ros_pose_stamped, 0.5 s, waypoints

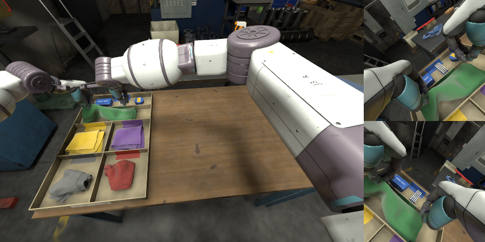R 760 241 927, -1 0 -100, 99 17 -1, 0, tips 21 55 151, 29 69 154, 6 64 153. L 762 416 925, -2 0 -100, -98 18 2, 0, tips 23 -48 151, 29 -70 154, 6 -68 153. Base. Head -6 50. Camera 202 -8 1408, 64 -6 -77, -10 -100 0
right_pose: {position: {x: 0.7604, y: 0.2407, z: 0.9266}, orientation: {x: -0.644, y: -0.765, z: 0.004, w: 0.005}}
right_gripper: {position: 0.0000}
right_thumb: {thumb_x: 0.0210, thumb_y: 0.0553, thumb_z: 0.1507}
right_index: {index_x: 0.0293, index_y: 0.0686, index_z: 0.1540}
right_middle: {middle_x: 0.0059, middle_y: 0.0645, middle_z: 0.1527}
left_pose: {position: {x: 0.7624, y: 0.4162, z: 0.9247}, orientation: {x: 0.641, y: -0.767, z: -0.005, w: 0.006}}
left_gripper: {position: 0.0002}
left_thumb: {thumb_x: 0.0227, thumb_y: -0.0485, thumb_z: 0.1512}
left_index: {index_x: 0.0290, index_y: -0.0700, index_z: 0.1539}
left_middle: {middle_x: 0.0059, middle_y: -0.0682, middle_z: 0.1531}
base: {forward: 0.0000, left: 0.0000, turn_left: 0.000}
head: {pan: -0.099, tilt: 0.881}

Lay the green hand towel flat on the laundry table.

right_pose: {position: {x: 0.7619, y: 0.2416, z: 0.9217}, orientation: {x: -0.643, y: -0.765, z: 0.005, w: 0.006}}
right_thumb: {thumb_x: 0.0238, thumb_y: 0.0728, thumb_z: 0.1442}
right_index: {index_x: 0.0294, index_y: 0.0528, index_z: 0.1490}
right_middle: {middle_x: 0.0064, middle_y: 0.0571, middle_z: 0.1510}
left_pose: {position: {x: 0.7639, y: 0.4163, z: 0.9198}, orientation: {x: 0.641, y: -0.768, z: -0.006, w: 0.007}}
left_gripper: {position: 0.0000}
left_thumb: {thumb_x: 0.0241, thumb_y: -0.0703, thumb_z: 0.1422}
left_index: {index_x: 0.0289, index_y: -0.0529, index_z: 0.1468}
left_middle: {middle_x: 0.0068, middle_y: -0.0624, middle_z: 0.1502}
